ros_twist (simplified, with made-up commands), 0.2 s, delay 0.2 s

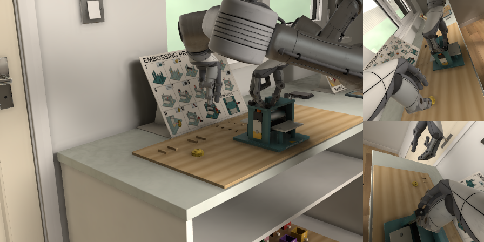R 530 77 914, -1 0 -100, 70 72 -1, 15, tips 16 35 134, 26 68 135, 7 65 134, -11 47 60. L 569 284 957, 0 0 -100, -50 87 0, 29, tips 15 -28 134, 25 -73 136, 7 -73 135, -11 -44 72. Base. Camera -283 1229 1281, 69 -67 -29, -70 -71 -3

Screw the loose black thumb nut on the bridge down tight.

right_twist: {linear: {x: 0.001, y: -0.001, z: 0.004}, angular: {x: 0.02, y: 0.02, z: -0.63}}
right_gripper: {position: 0.002}
right_thumb: {thumb_x: -0.005, thumb_y: -0.056, thumb_z: 0.018}
right_index: {index_x: 0.004, index_y: 0.033, index_z: 0.008}
right_middle: {middle_x: 0.001, middle_y: 0.024, middle_z: 0.008}
right_ring: {ring_x: 0.000, ring_y: 0.000, ring_z: 0.000}
left_twist: {linear: {x: 0.000, y: 0.000, z: 0.000}, angular: {x: 0.00, y: 0.00, z: 0.00}}
left_gripper: {position: 0.028}
left_thumb: {thumb_x: 0.000, thumb_y: 0.000, thumb_z: 0.000}
left_index: {index_x: 0.000, index_y: 0.000, index_z: 0.000}
left_middle: {middle_x: 0.000, middle_y: 0.000, middle_z: 0.000}
left_ring: {ring_x: 0.000, ring_y: 0.000, ring_z: 0.000}
cmd_vel: {linear: {x: 0.000, y: -0.001}, angular: {z: 0.00}}
